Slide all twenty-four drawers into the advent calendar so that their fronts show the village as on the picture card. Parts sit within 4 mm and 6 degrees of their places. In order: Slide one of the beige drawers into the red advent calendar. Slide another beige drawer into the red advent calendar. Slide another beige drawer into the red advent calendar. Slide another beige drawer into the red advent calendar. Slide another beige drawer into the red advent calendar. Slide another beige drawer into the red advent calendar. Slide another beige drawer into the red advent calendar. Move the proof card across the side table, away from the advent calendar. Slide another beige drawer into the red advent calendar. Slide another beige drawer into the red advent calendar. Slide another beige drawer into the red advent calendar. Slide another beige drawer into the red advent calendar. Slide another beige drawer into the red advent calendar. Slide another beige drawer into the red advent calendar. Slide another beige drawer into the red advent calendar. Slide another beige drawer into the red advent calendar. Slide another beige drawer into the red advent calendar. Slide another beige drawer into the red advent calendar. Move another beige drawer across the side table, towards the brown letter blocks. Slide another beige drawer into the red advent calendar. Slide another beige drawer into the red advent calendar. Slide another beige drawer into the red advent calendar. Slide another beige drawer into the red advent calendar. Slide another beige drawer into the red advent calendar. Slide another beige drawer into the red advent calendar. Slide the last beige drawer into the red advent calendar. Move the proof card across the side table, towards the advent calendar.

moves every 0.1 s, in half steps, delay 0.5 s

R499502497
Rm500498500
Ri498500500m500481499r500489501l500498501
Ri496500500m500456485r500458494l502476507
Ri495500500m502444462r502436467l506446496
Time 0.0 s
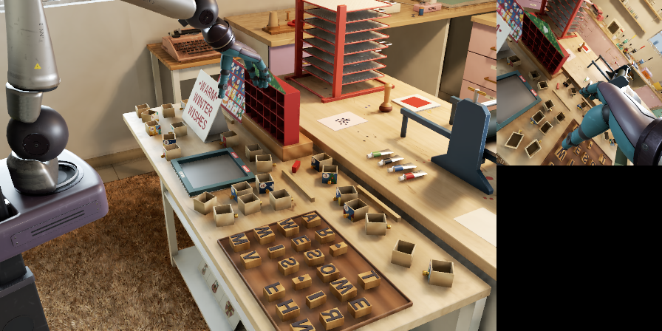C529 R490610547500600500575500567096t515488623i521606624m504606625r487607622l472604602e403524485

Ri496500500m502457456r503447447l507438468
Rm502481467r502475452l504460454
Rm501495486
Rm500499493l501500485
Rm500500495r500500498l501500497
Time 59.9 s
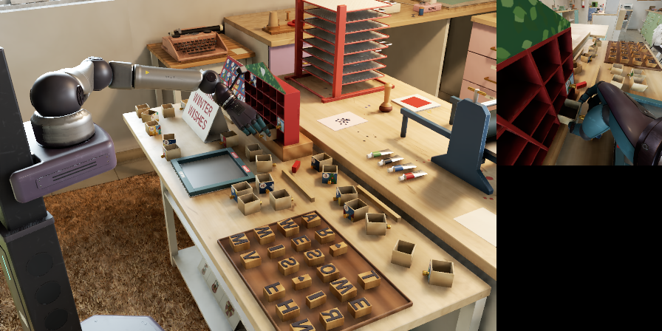C529 R507677626554581524544498410024t516520624i516573625m506545563r490543556l478541551e380625618

hold
hold
hold
Rt500510498i500490498
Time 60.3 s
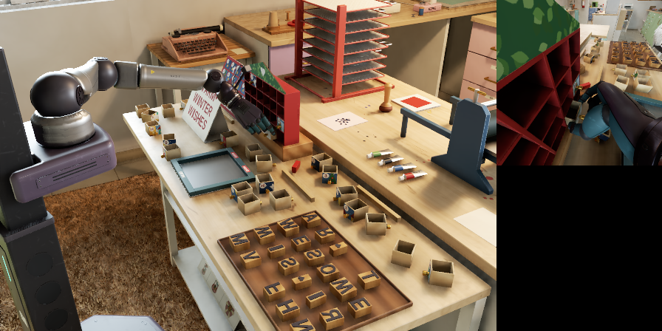C529 R510677628554581524544498410024t516520624i516573625m506545563r490543556l478541551e383625618

Rt500501500i500500501
Rt500498500i500502500
Rt500496500i501504500
Rt500495500i500506500m500499503r500499502l500499502
Rt500495500m500499507r500497503l500499504
Rt499497500m500498507r500498506l500499503
Rt499499500m500499507r500499504l501499505
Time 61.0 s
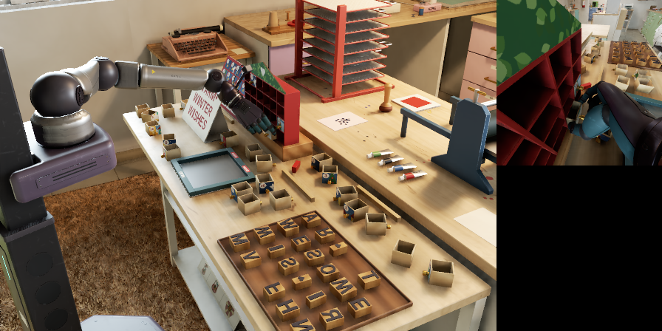C529 R510676628554581524544498410026t516518624i515574626m506545563r490543556l478541551e384625618

R493500496t499501500m500500505
R483500494r500500502l501499504
R475500492m500501502r500500502l500500502
R475502492r500500502l500500502e473494500
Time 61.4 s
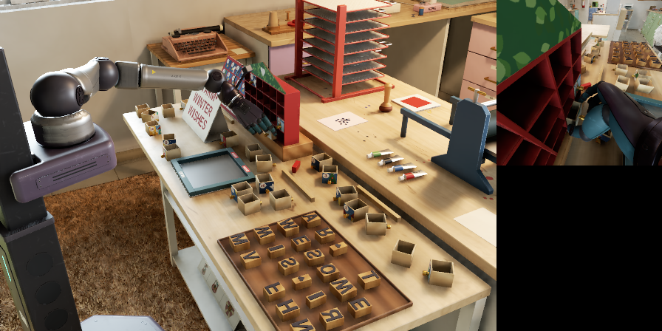C529 R510677628554581524544498410034t516513624i516580626m506544567r490541558l478540554e384625618

R479502494t500503500i499497499r500500503
R488502494t500509499i500491499m500500499r500500501l500500499
Rt500510500i500490500m500500501r500500502l501500500
R499500497t500511500i500489500
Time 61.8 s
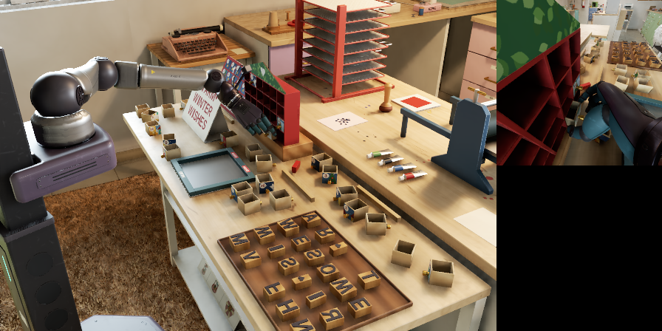C529 R509676627554581524544498410033t515513624i516580626m506543573r490540563l479539558e381625618

R504500500t500509500i500489500l500500501
R508502502t500509500i500490500
R514502503t500508500i500495500
R516502504t500502500i500497500
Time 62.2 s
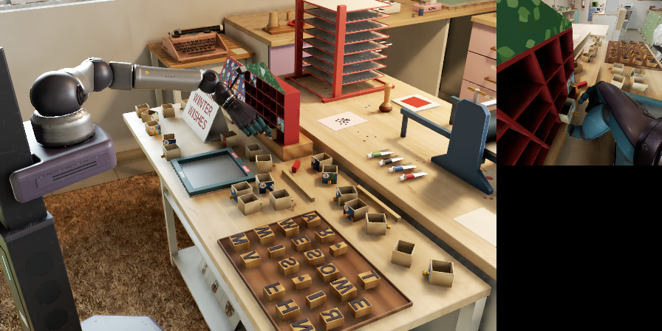C529 R506677626554581524544498410026t515518624i515575625m506544573r490540565l478539559e378626618

R517502506t500502500
R517502506t501502499i501495499m500500499
R518502505t501510497i502488496m500500497r500500497l501500498
R513500505t500502499i500497499m500500499r500500499l501500500
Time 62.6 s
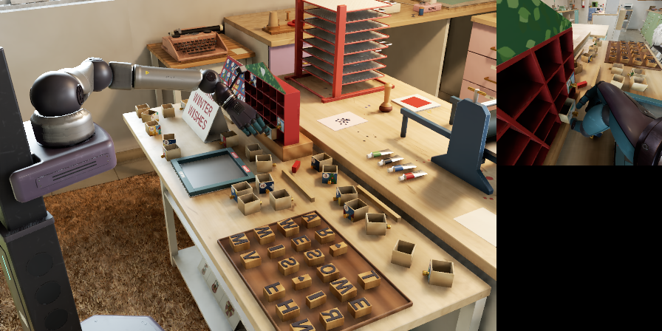C529 R506677627554581524544498410008t515530624i515562625m507544575r490540566l478539560e380626618

R510500503t500507498i501494498m500500498r500500498l501500498
Rt499496502i499507502m500500502r500500502l500500501
Rt500501500i500499500m500500501r500500501
Rt501508498i501493498m500500498r500501498l500500498
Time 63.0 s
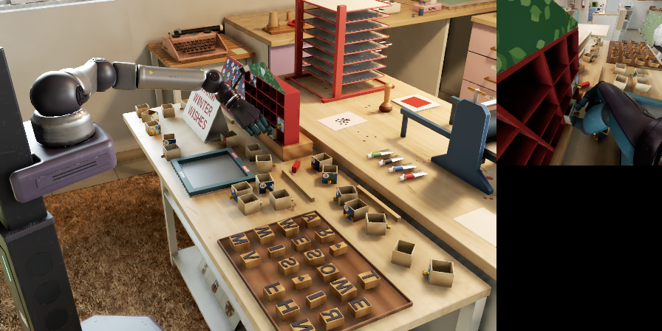C529 R509677628554581524544498410003t515533624i516558625m507544574r490540566l478539560e383626618

Rt500497501i499504501m500500501r500500501l500500501
Ri499507502r500500501l500500501
Rt499491502i498511502m500500502
hold
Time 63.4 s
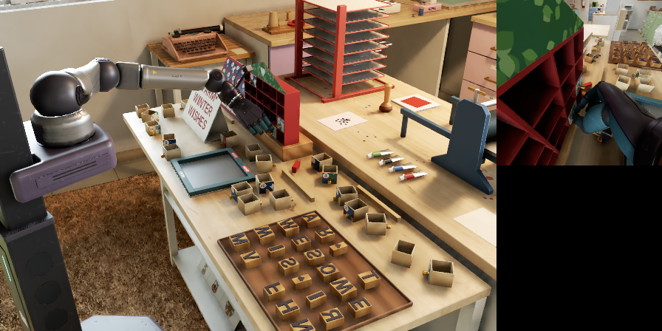C529 R511677629554581524544498410000t515537623i517555624m507544573r490540565l479539559e384626618

hold
hold
hold
R501500498
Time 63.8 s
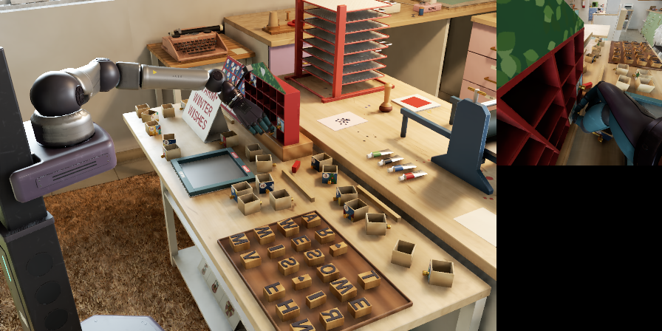C529 R511677629554581524544498410001t515535624i516558625m507544574r490540566l479539560e384626618

R503498499
hold
R503500499
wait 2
R491496495
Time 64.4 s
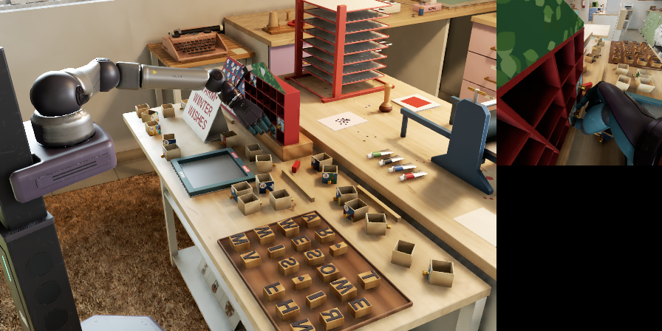C529 R511677629554581524544498410008t515531624i515563625m507544574r490540566l478539560e384626618

R480492490t500497500i500504500
R463488484500496500500
R452488480499492502500t500494500i500506500
R440490485499484502500t501494500i500505500e430466500
R434492493499478502500i500505500
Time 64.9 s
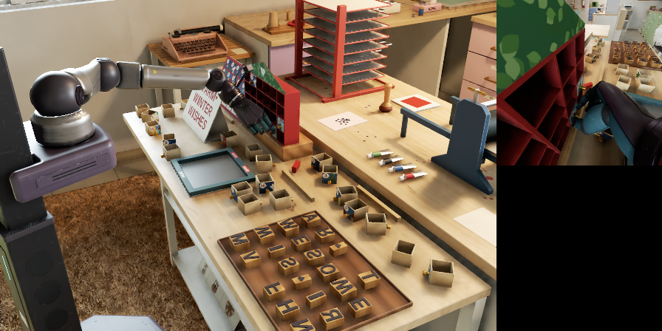C529 R511676629554581524544498410008t515531624i515563625m507544574r490540566l478539560e384626618

R425492507499470502500t500494500i499506500
R420492516499466502500t500495500i500505500
R416492524499462502500t500494500i500505500
R415494526499460502500t500495500i500504500
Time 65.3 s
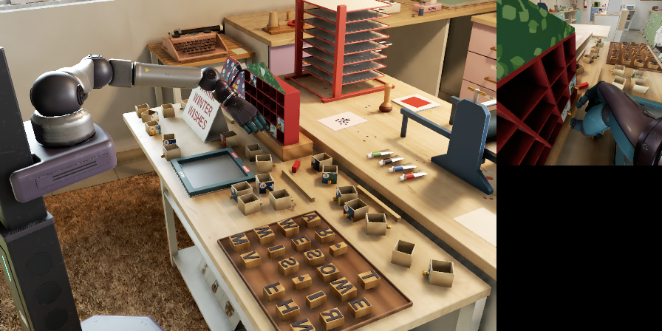C529 R504674627553581526547498412016t515525624i515568625m507544574r490540566l478539560e376622618

R414496528498458504500t500495500i500504500e438406480
R414496528498458504500t500495500i500504500
R413498530498456504500t500497500
R412498532499456502500t500497500i500503500
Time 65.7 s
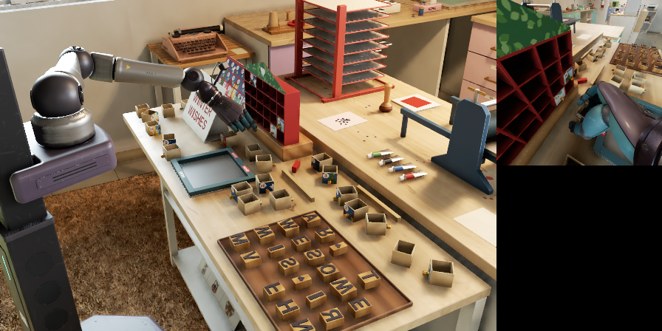C529 R490673630546582535563498423025t515519624i515575625m507544574r490540566l478539560e363614617

R414500533499458502500
R414500533497458501500t500498500i500503500
R415500535496458503500
R414498537496456503500t500498500i500502500
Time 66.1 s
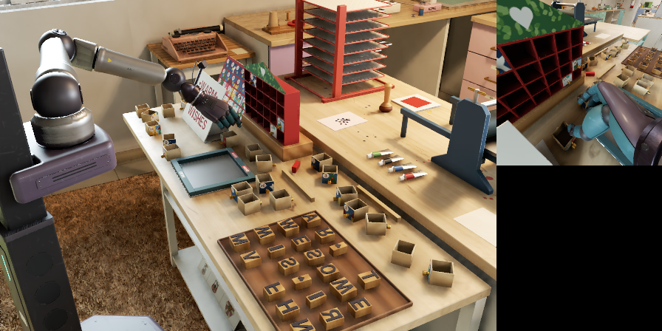C529 R475672635534583545580499441033t515514624i515579625m507544574r490540566l478539560e354598614

R417496541497456501500
R417494543499456502500t500498500i500501500
R417496541499456502500
R413498539499456502500i500501500
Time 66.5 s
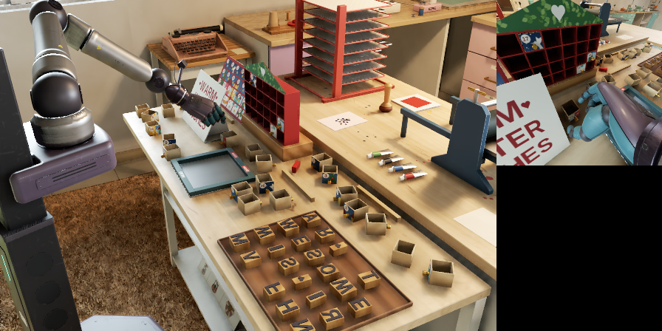C529 R460672642522584550593499462036t515512624i515582625m507544574r490540566l478539560e359575608

R409500537497456501500
R409500539497458501500
R411498538497458501500
R417498534499460502500
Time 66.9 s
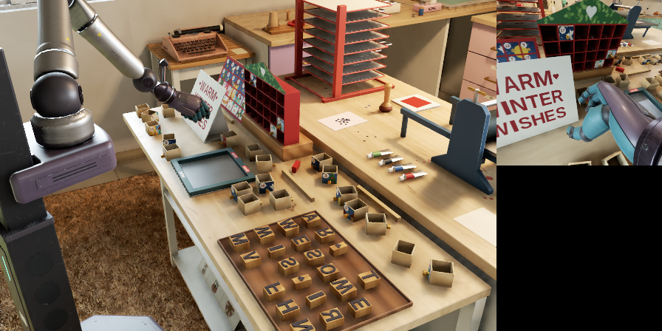C529 R445671650508585553599499487039t515510624i515583625m507544574r490540566l478539560e369559602

R426500532500462500500
R431506530500464500500
R436510528498466499500
R442512526497470501500
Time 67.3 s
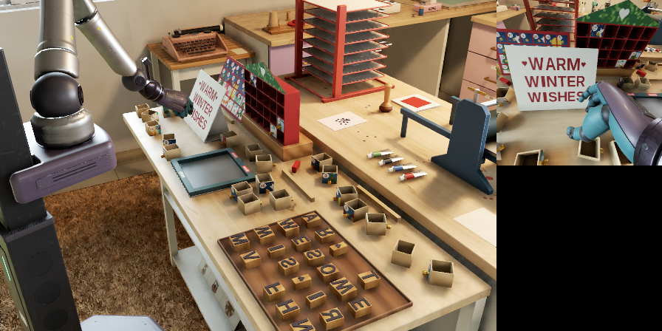C529 R430671657494586551599499512039t515510624i515584625m507544574r490540566l478539560e372554598

R450514524499474502500
R458518521500478500500
R468526515500484500500
R477532511500488500500
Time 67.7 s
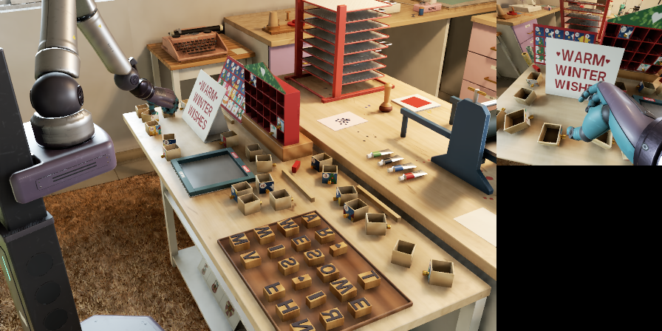C529 R417671662484586548594499533039t515510624i515584625m507544574r490540566l478539560e376552597

R487536504
R496532500
R501522498
hold
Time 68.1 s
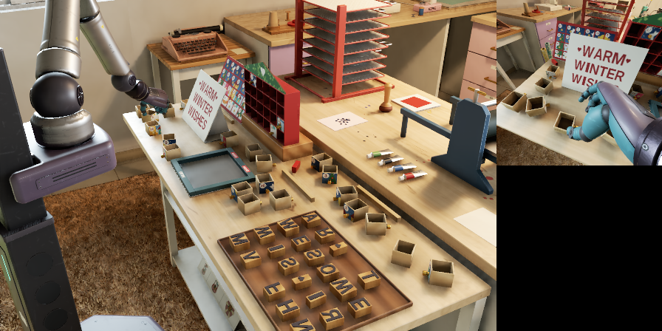C529 R409674666478587545589500545039t515510624i515584625m507544574r490540566l478539560e378554598

hold
hold
R500512496
R501524494e494504504
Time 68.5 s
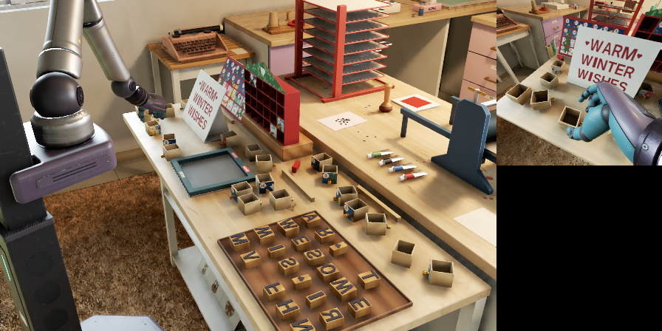C529 R407679667476587544588500548039t515510624i515584625m507544574r490540566l478539560e380557601

R501532494
R500534496
R500534496
R500532496
R501526494
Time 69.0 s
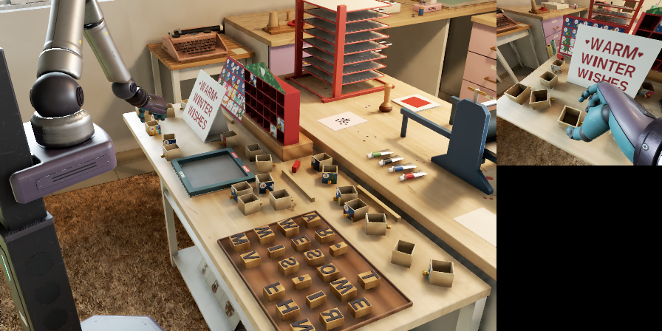C529 R408681667476587544588500548039t515510624i515584625m507544574r490540566l478539560e380559603

R500520496
hold
hold
hold
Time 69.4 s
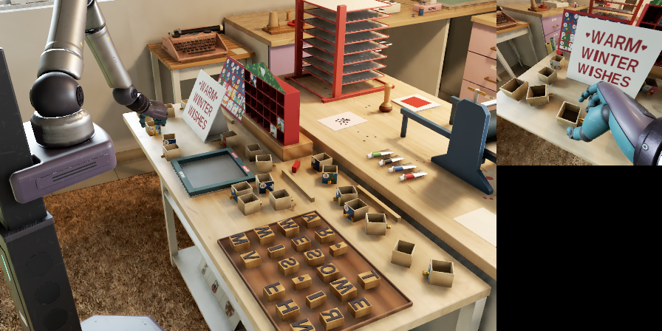C529 R408686667476587544588500548039t515510624i515584625m507544574r490540566l478539560e380563606

hold
Rt500505500i500495500
hold
Ri500495500
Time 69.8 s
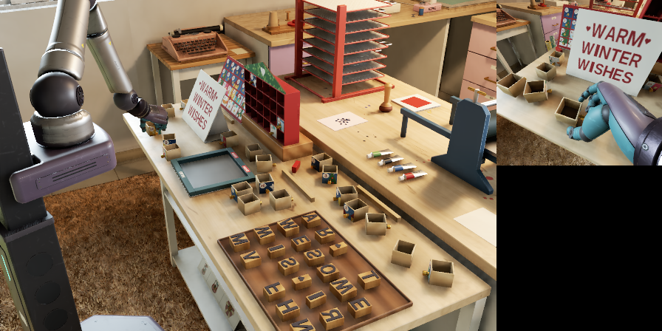C529 R408689666476587544588500548039t515510624i515584625m507544574r490540566l478539560e381565607

Rt500504500i500495500
Ri500495500
Rt500503500i500495500
Rt500504500i500495500
Rt500504500i500495500
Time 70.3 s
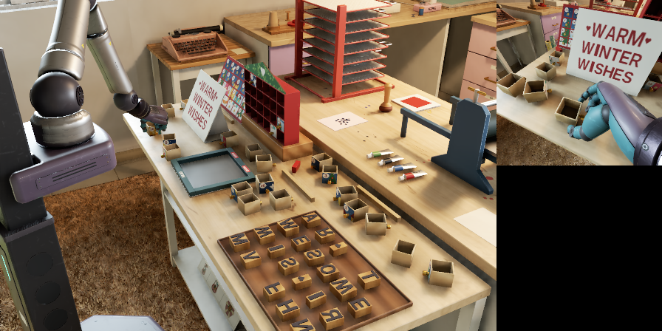C529 R408689666476587544588500548033t515514625i515579625m507544574r490540566l478539560e381565607

Rt500501500i500499500
Rt501508499i501492499m500500499r500500499l500500499
Rt501516497i502485497m500500497r500500497l501500497
Rt502521496i503480495
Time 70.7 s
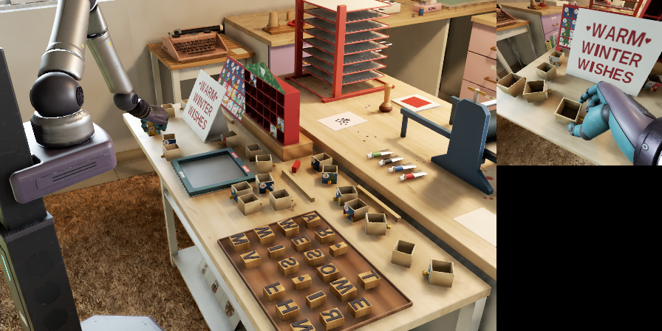C529 R408689666476587544588500548026t515517625i515574626m507544574r490540566l478539560e381565607

Ri502481495m500500497r500500497
Rt502521495i502479494m500500497r500500497l501500497
Rm500500497
Rm500500497r500500497
Rm500500497r500500497l500500498
hold
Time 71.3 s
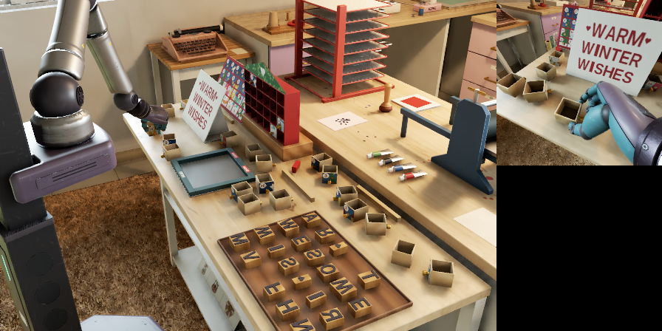C529 R408689666476587544588500548024t515519624i516572625m507544572r490540564l479539557e381565607

R502498496m500500497r500501497l500500498
R502488496
R504476497
R504460497500504500500m500501498r499501499l500501499
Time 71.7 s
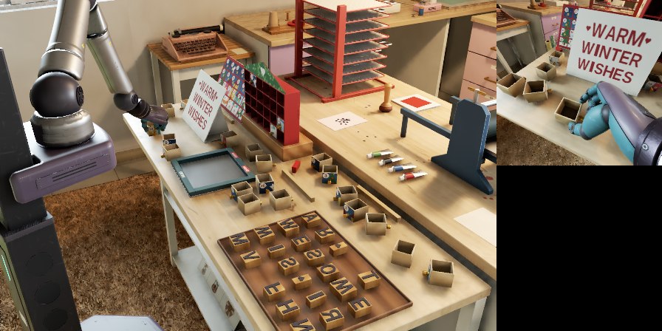C529 R408689666476587544588500548024t515519624i515572625m507544568r490540560l479539555e381565607

R505452494500508500500
R509448487500514500500
R514450478500522500500r500501499l500501499
R520460470500530500500
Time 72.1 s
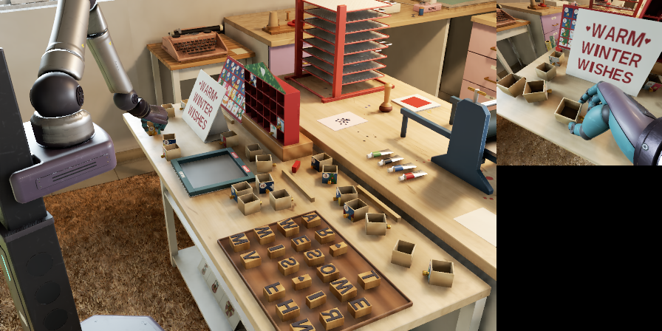C529 R408688666476587544588500548024t515519624i515572625m507544565r490541557l479539553e381564606

R525468464500536500500
R532474460501540498500
R538480456501544498500
R541484451503546499500e395510473
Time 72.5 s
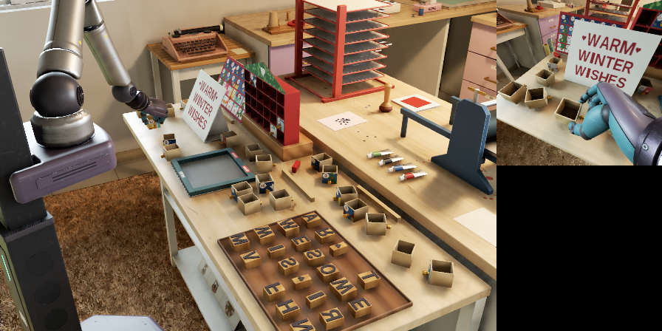C529 R409680665479587545590500543024t515519624i515572625m507545563r490541557l479540552e377557601

R543488446501546498500
R547490443501546498500
R550492447500546500500
R552492455503544499500t500521496r500501500l500501500e311662474
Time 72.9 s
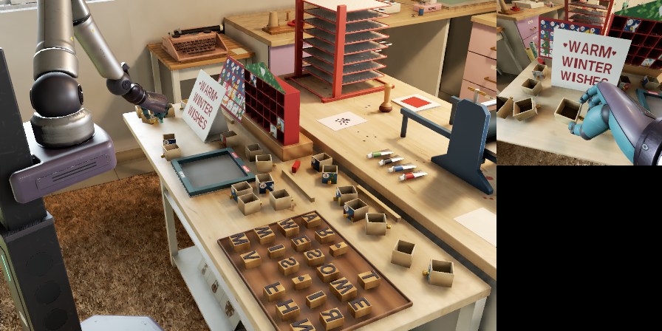C529 R414674659488587548597500523024t515519624i515572625m507545563r490542556l478541551e365555598

R552488464505542498500
R558486462504542497500
R566490458501544498500
R570490459501544498500
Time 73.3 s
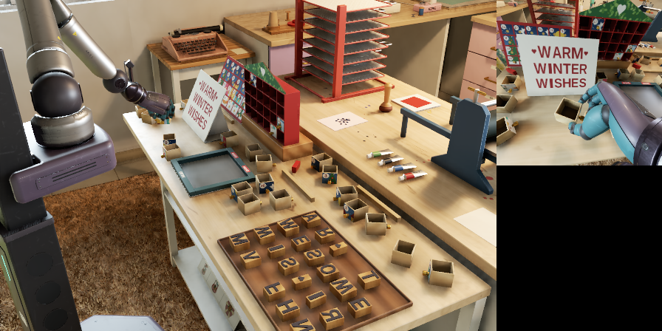C529 R422672651502587550600500496024t515519624i515572625m507545563r490542556l478541551e345564596

R573492463501544498500
R574490464501544498500t503521495
R579490464499544497500e528562532
R582490463499544497500
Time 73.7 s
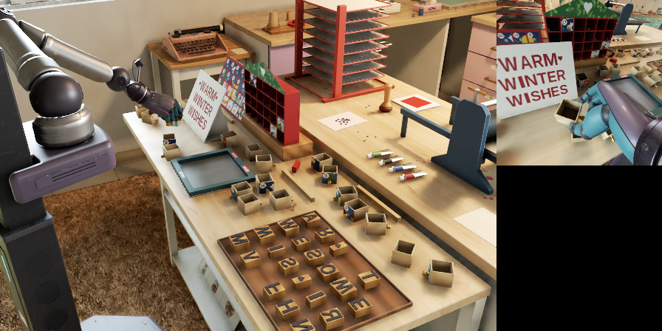C529 R431671644515586549596500472024t513519624i515572625m507545563r490543556l478542551e324591594

R584490467500544500500
R586492472500542500500
R588492477500542500500e572532548
R590494481501540498500
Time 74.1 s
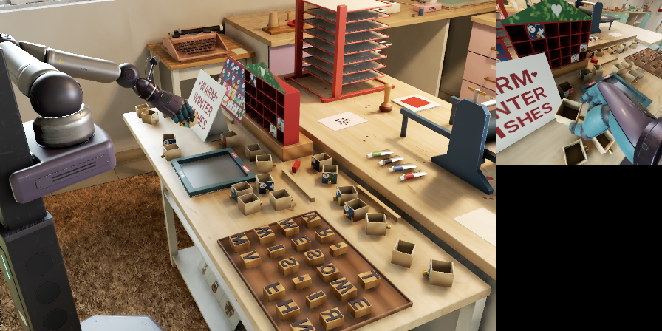C529 R444669638527585544585499448024t514519624i515572625m507545563r490543556l478542551e326605598

R591496484501536498500
R591496488501532498500
R589496493501528498500
R585498501500524500500
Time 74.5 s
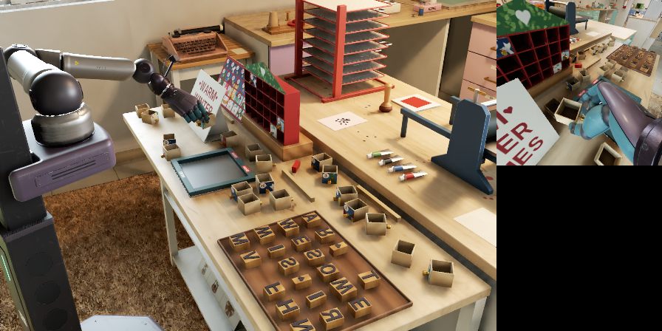C529 R458667632538586535569499428024t514519624i515572625m507545563r490543556l478542551e337612606

R580498507500518500500
R572498512
R563496517501506498500e566498516
R554496518
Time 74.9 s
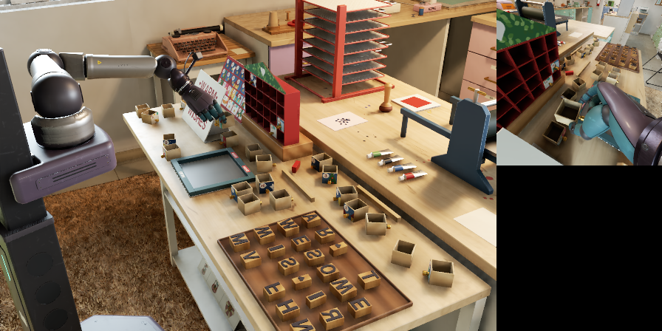C529 R474666630545585527553499415024t514519624i515572625m507545563r490543556l478542551e352617613

R548500516
R542502515
R535502511
R521502506
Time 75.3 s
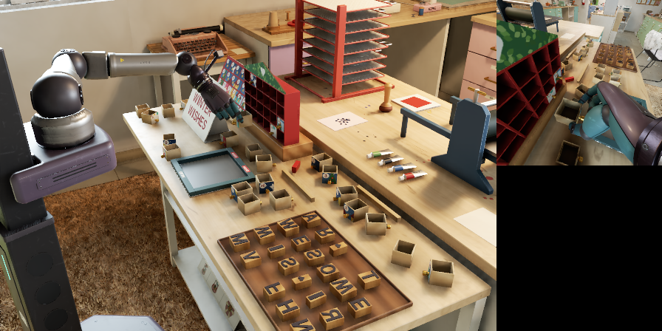C529 R487665631548585522544498410024t514519624i515572625m507545563r490543556l478542551e365618617

R510500503
R503500499
hold
hold
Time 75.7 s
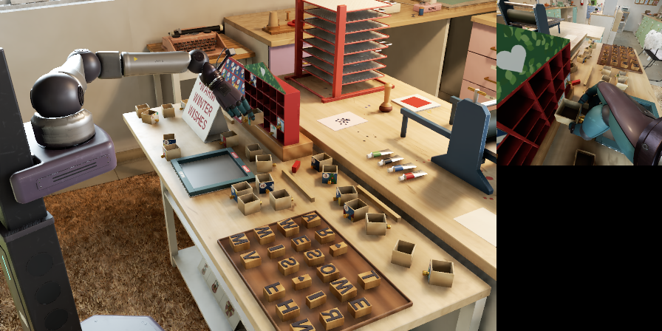C529 R495665634548585521543498410024t514519624i515572625m507545563r490543556l478542551e374619618

R502500501504500502500
R504498502506500501500
R504498502506500501500
hold
